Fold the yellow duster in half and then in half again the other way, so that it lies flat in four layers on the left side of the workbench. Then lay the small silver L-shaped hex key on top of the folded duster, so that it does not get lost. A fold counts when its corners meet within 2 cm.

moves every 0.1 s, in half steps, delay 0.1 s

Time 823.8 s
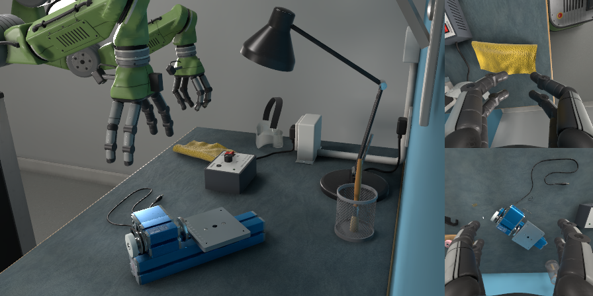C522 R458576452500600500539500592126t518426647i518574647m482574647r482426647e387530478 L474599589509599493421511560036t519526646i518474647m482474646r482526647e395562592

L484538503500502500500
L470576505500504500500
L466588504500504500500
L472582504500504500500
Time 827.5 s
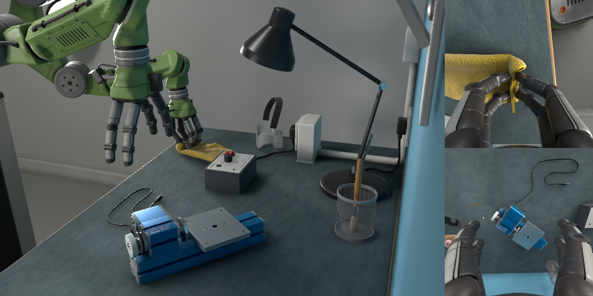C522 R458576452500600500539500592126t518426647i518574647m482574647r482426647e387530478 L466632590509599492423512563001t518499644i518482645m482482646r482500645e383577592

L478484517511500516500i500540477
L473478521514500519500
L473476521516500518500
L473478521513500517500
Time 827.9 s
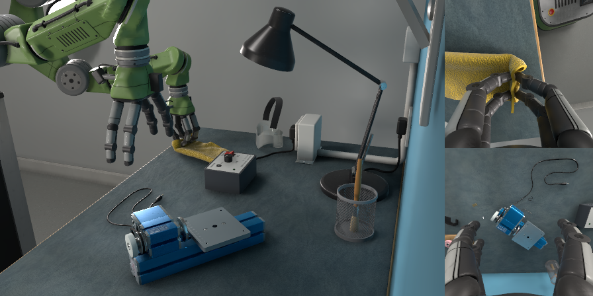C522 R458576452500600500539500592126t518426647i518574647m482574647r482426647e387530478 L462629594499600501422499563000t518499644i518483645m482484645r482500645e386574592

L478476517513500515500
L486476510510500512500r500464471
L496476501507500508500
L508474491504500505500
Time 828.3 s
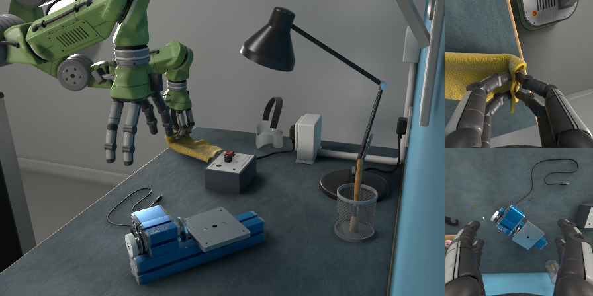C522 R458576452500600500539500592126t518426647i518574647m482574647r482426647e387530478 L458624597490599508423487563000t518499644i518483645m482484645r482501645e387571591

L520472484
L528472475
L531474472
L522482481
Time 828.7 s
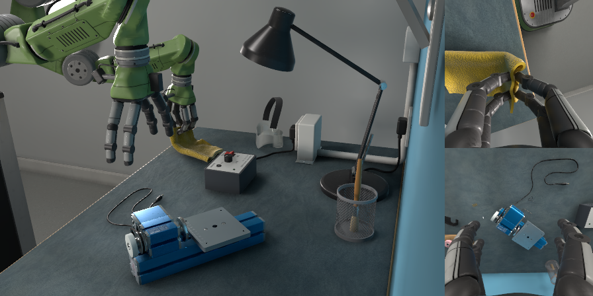C522 R458576452500600500539500592126t518426647i518574647m482574647r482426647e387530478 L463618593488599510423484562000t518499644i518483645m482484645r482501645e395566590

L508492491
hold
hold
L498498501
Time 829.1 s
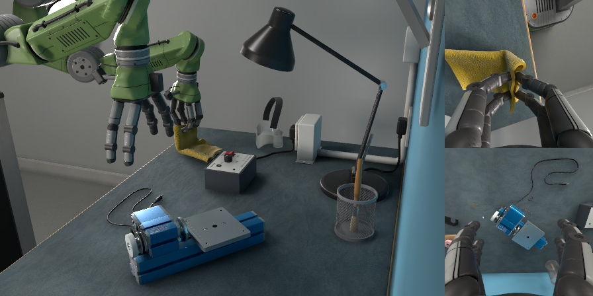C522 R458576452500600500539500592126t518426647i518574647m482574647r482426647e387530478 L465617591488599510423484562000t518499644i518483645m482484645r482501645e396565590

hold
hold
hold
hold
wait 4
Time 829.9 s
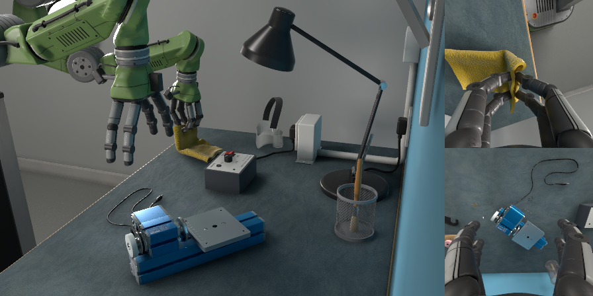C522 R458576452500600500539500592126t518426647i518574647m482574647r482426647e387530478 L465617591488599510423484562000t518499644i518483645m482484645r482501645e396565590

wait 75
L519498480490498488500
L541498461483496478500
L546504457486498481500
L543512460493500490500
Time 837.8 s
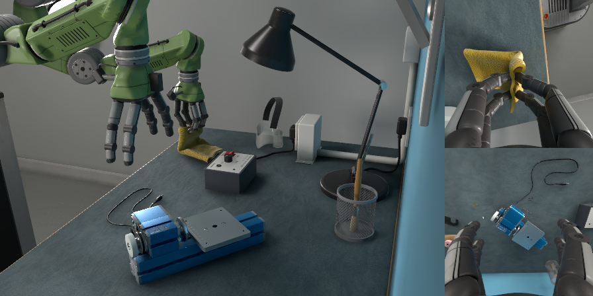C522 R458576452500600500539500592126t518426647i518574647m482574647r482426647e387530478 L472617585498600502421497562000t518499644i518483645m482484645r482501645e397567589

L540522465
L535526469
L526528476
L518528482
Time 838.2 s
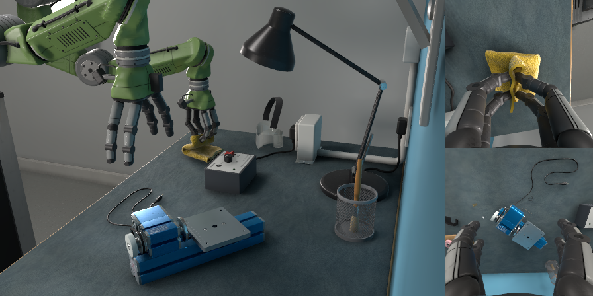C522 R458576452500600500539500592126t518426647i518574647m482574647r482426647e387530478 L480623578499600500421499562000t518499644i518483645m482484645r482501645e404567587

L507518490
L501506496
hold
hold
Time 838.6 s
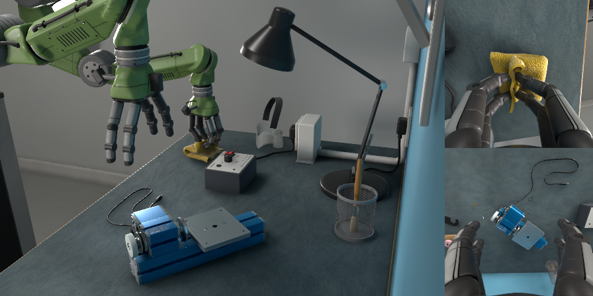C522 R458576452500600500539500592126t518426647i518574647m482574647r482426647e387530478 L482626577499600500421499562000t518499644i518483645m482484645r482501645e405568587

L498500501
hold
hold
hold
hold
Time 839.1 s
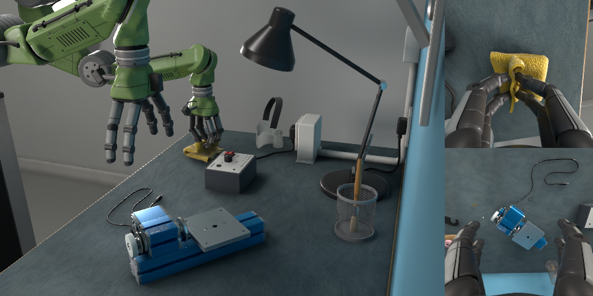C522 R458576452500600500539500592126t518426647i518574647m482574647r482426647e387530478 L482626577500600500421500562000t518499644i518483645m482484645r482501645e405568587

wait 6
Rt500503500i500498500m500498500r500502500 Li500538478m500539477r500465472
Rt500508500i500492500m500492500r500508500 Lt500488491i500528486m500528486r500477483
Rt500512500i500488500m500488500r500512500 Lt500512500i500506497m500506497r500505497
Rt500510500i500489500m500489500r500511500 Lt500525502i500489501m500488501r500527501
Rt500507500i500490500m500490500r500510500 Lt500530503i500484502m500484502r500529502
Rt500505500i500489500m500489500r500511500 Lt500523501m500483502r500526501
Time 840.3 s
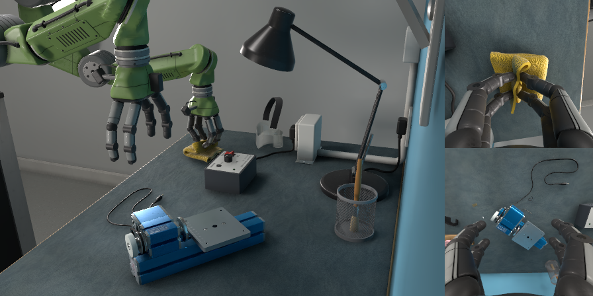C522 R458576452500600500539500592105t518439647i518560647m482560647r482440647e387530478 L482626577500600500421500562020t518517646i518481645m482480645r482515645e405568587

Rt500505500i500489500m500489500r500511500 Lt500509500i500493501m500493501r500511501
Rt500506500i500489500m500489500r500511500 Lt500501500m500499500r500502500
Rt500507500i500489496m500489496r500511496 Li500503499m500503499r500498500
Rt500508499i500489491m500489491r500511491 Lt500492498i500514497m500513497r500487497
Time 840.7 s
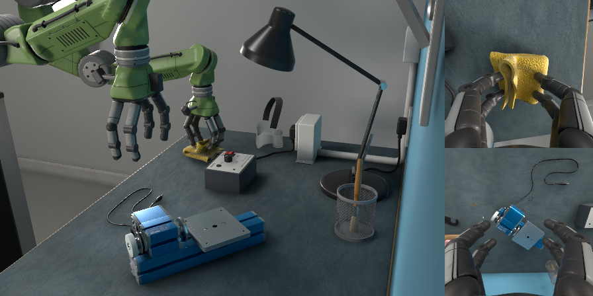C522 R458576452500600500539500592085t518446647i518547647m482547647r482453647e387530478 L482626577500600500421500562045t518531647i518470647m482469647r482532647e405568587

Rt500509499i500488485m500488485r500512485 Lt500485496i500522493m500522494r500479494
Rt500509496i500489488m500489488r500511488 Lt500488497i500517496m500517496r500483496
Rt500509492i500496493m500496493r500504493 Lt500507502i500488503m500489503r500509503
Rt500509488i500497497m500497497r500503497 Lt500511503
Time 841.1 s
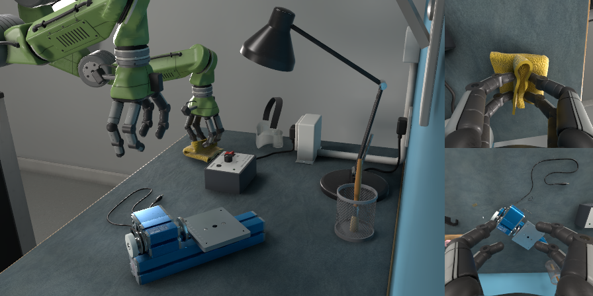C522 R458576452500600500539500592060t518457645i518532633m482532633r482468633e387530478 L482626577500600500421500562014t518519643i518488642m482487642r482515642e405568587

Rt500511490i500501500m500501500r500499500 Lt500510502i500483503m500484503r500514503
Rt500509498i500492497m500492497r500508497 Lt500503501i500493501m500494501
Rt500497503i500499500m500499500r500501500 Lt500501500m500498500r500502500
Rt500498498
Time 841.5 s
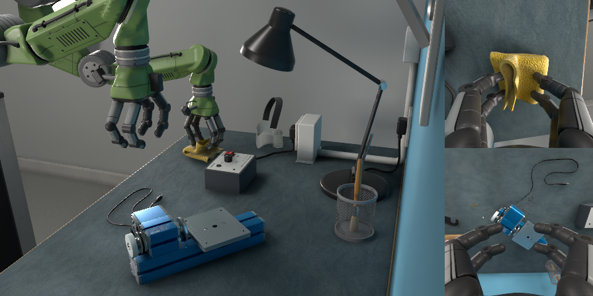C522 R458576452500600500539500592044t518470634i518529630m482529630r482471630e387530478 L482626577500600500421500562044t518530647i518470646m482470647r482529647e405568587

Rt500501495
Rt500504497i500495498m500495498r500505498
Rt500509497i500485494m500485494r500515494 L499496498
Rt500500499i500499500m500499500r500501500 L507492494
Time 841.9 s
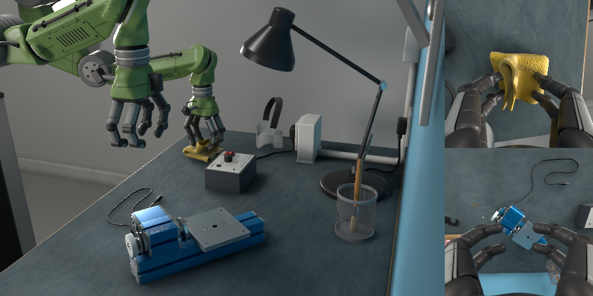C522 R458576452500600500539500592043t518470632i518528630m482528630r482472630e387530478 L482626577500600500421500562045t518530646i518470647m482470647r482530647e405568587

Rt500499498i500507502m500507502r500493502 L515486487
Rt500497500 L514476485
L507470488
L491470492
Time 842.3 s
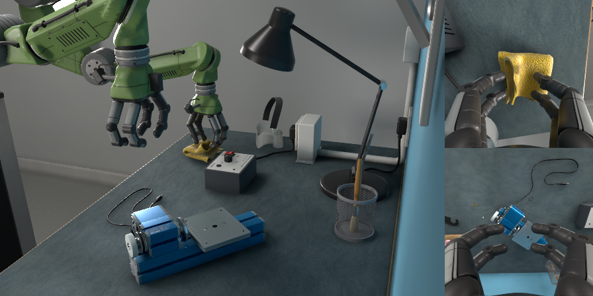C522 R458576452500600500539500592042t518471631i518529630m482529630r482471630e387530478 L484622574500600500421499562045t518530646i518470647m482470647r482530647e408565585

L480474495
L471484500
L470496503
L470512503
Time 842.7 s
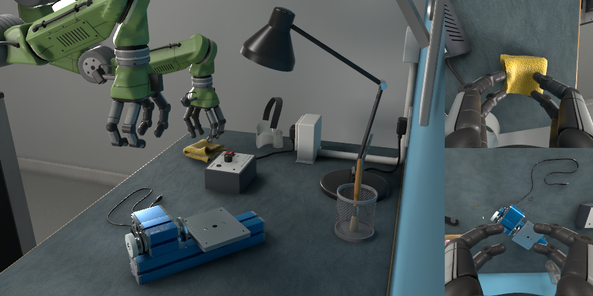C522 R458576452500600500539500592043t518471631i518530630m482530630r482470630e387530478 L480618574500600500421500562045t518530646i518470647m482470647r482530647e403565586

L474524503
L482532503
L490534503
L496532501
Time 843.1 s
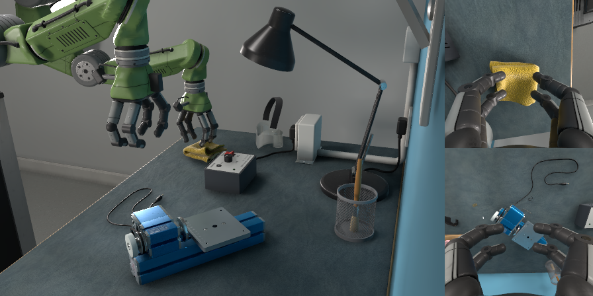C522 R458576452500600500539500592043t518471631i518530630m482530630r482470630e387530478 L476623574500600500421500562045t518530646i518470647m482470647r482530647e400568586

L498524501
hold
L498498501
L498482501
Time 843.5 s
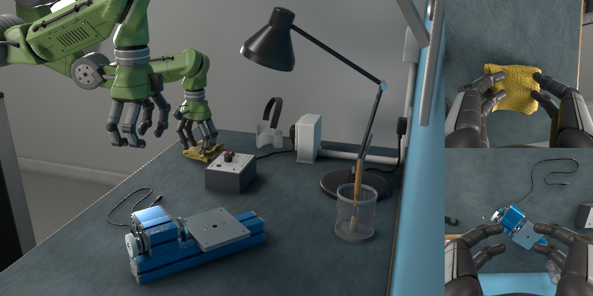C522 R458576452500600500539500592043t518471631i518530630m482530630r482470630e387530478 L476628574500600500421500562045t518530646i518470647m482470647r482530647e400569586

L500464500
L502446501
L505436503
L508428506
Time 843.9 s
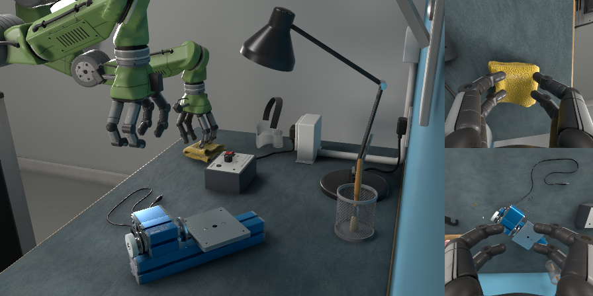C522 R458576452500600500539500592043t518471631i518530630m482530630r482470630e387530478 L476621574500600500421500562045t518530646i518470647m482470647r482530647e400567586

L510424507
L513420509
L515426508
L510450505
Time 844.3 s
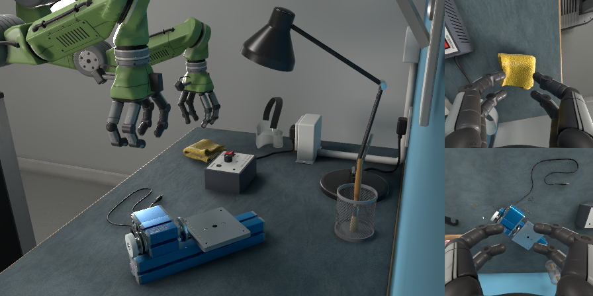C522 R458576452500600500539500592043t518471631i518530630m482530630r482470630e387530478 L479605576500600500421500562045t518530646i518470647m482470647r482530647e404559586

L503478503
hold
hold
hold
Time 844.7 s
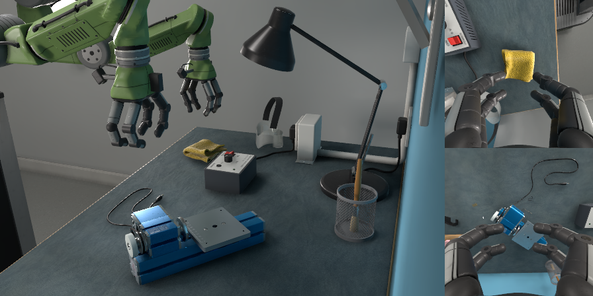C522 R458576452500600500539500592043t518471631i518530630m482530630r482470630e387530478 L481599577500600500421500562045t518530646i518470647m482470647r482530647e406554586

hold
hold
R494498500
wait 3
R500514513500516500500 L508500512500484500500
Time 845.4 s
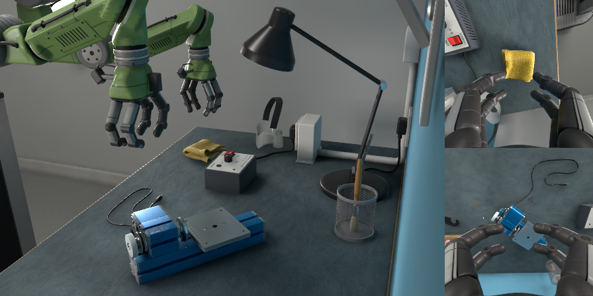C522 R458575452500600500539500592043t518471631i518530630m482530630r482470630e387530478 L481599577500600500421500562045t518530646i518470647m482470647r482530647e406554586

R500530527500530500500 L516502525500468500500
R501536533500536500500 L519502530500462500500
R503534530499538498500 L519502530499462498500
R500536529500538500500 L519500530499462498500
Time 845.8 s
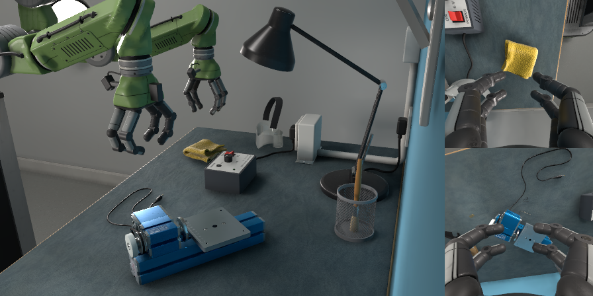C522 R458583458500600500561500579043t518471631i518530630m482530630r482470630e387537481 L485599583500600500408500539045t518530646i518470647m482470647r482530647e409553588

R498536530500536500500 L517500528500462500500
R500534529500536500500 L519498528500462500500
R500536529500536500500 L519500528499462498500
R502536529499536498500 L519500530501462498500
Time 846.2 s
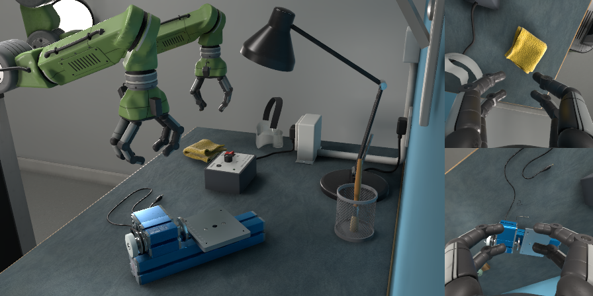C522 R459591464499600500580501560043t518471631i518530630m482530630r482470630e386545485 L489600589499600499401500512045t518530646i518470647m482470647r482530647e413550591

R502540527501536498500e499528511 L519502530502464499500
R502544522502534499500 L519500528500464500500
R503548518500530500500 L519500528499462498500
R504552513499522498500 L519500528501462498500
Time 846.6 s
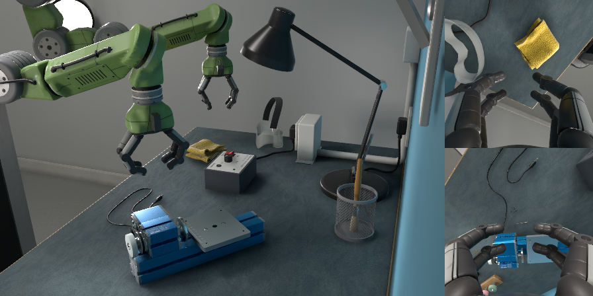C522 R460600469499600500593501537043t518471631i518530630m482530630r482470630e386551487 L494601595499600499401499483045t518530646i518470647m482470647r482530647e417548593

R505558509499514498500 L517500528502462499500
R505564503500512500500 L517500528500462500500
R506566500500512500500 L519500528499462498500
R508566500499510498500 L519500528501462498500
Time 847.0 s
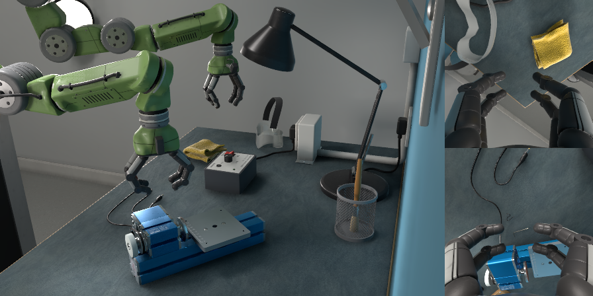C522 R462612471499600500596501529043t518471631i518530630m482530630r482470630e387556487 L498601601499600499409499459045t518530646i518470647m482470647r482530647e421546595

R506560498501508498500 L519500528502464499500
R504538499501506498500 L519500528500464500500
R499514498 L517500528499462498500
L514500527501464498500
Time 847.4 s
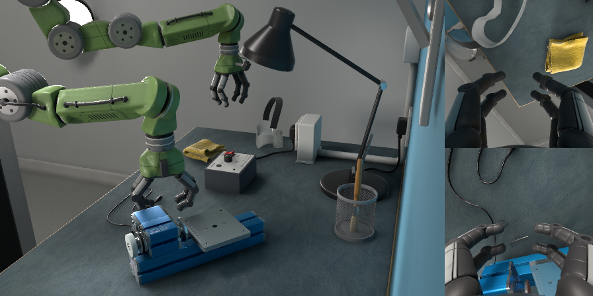C522 R464623471500600500597500523043t518471631i518530630m482530630r482470630e388560487 L503602608499600499426499433045t518530646i518470647m482470647r482530647e426542599

L514498525501468498500
L509498516499478498500
L504498505500490500500
hold
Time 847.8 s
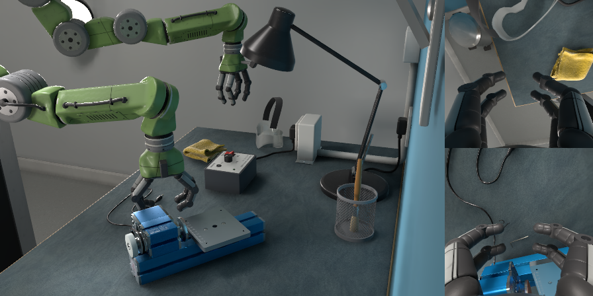C522 R463623471500600500597500523043t518471631i518530630m482530630r482470630e388560487 L506602612500600499439499421045t518530646i518470647m482470647r482530647e429540601

Le501528498
hold
hold
hold
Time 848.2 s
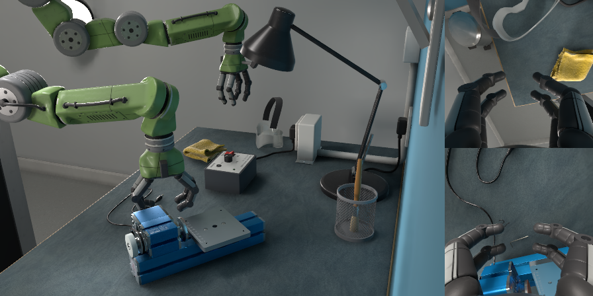C522 R463623471500600500597500523043t518471631i518530630m482530630r482470630e388560487 L506602612500600500438500421045t518530646i518470647m482470647r482530647e429542601

L495512462t500498500i500503500m500503500r500497500
L492528423t500492500i500509500m500509500r500492500
R498500499 L491534407t500488500i500512500m500512500r500488500
L491534407t500488500i500513500m500512500r500488500
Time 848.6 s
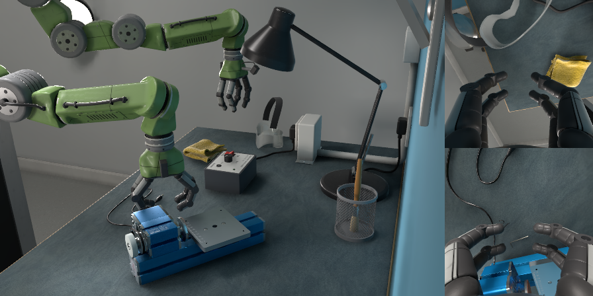C522 R463623471500600500597500523043t518471631i518530630m482530630r482470630e388560487 L505606602500600500438500421034t518525646i518475647m482475647r482525647e428543597

L490536409t500497500i500505499m500505499r500495499
L491536413t500488496i500519493m500519493r500482493
L491536421t500497500i500503500m500503500r500497500
L490538430t500491497i500513496m500512496r500488496
